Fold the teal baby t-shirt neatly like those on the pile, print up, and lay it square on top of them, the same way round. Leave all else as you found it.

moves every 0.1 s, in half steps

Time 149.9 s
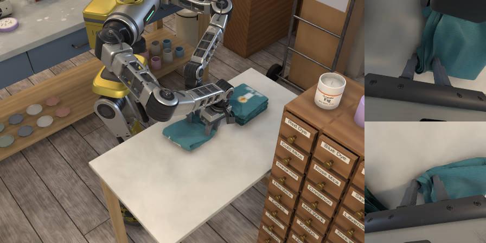C544 R519781531482598500426487434033e478704486 L503781549498598480426485434033e533698619

R494506497500500502496 L496510498500500500495
R492506495500500504500
R494506495500500504495 L496510498500500502496
R494506495 L496508498
R494506497500500502496 L498508498500500500496
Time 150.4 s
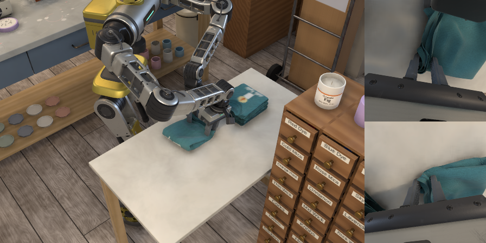C544 R518781530480598499427484434021e478704486 L502781549496598479426483434021e533699619

R494506495 L498508498500500500500
R496506498500500502495 L498508498500500502495
R494506495
R494506497498500502495 L498508498500500500496e498498496
R494506497 L496508498500500500500
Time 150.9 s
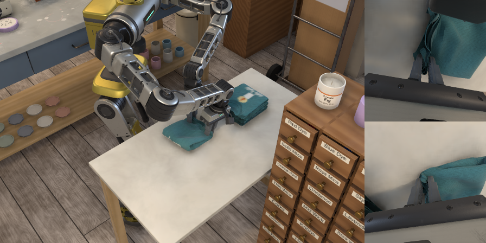C544 R517781530479598498427482434013e478703486 L501781548495597478426482435014e533698619

R494508497500500502496 L496508498500500502495
R494506495500500502500 L496508498
R494506495500500502496 L496508498500500502497
R494506495500500504500
R496508498498500504500 L500510500500500502500
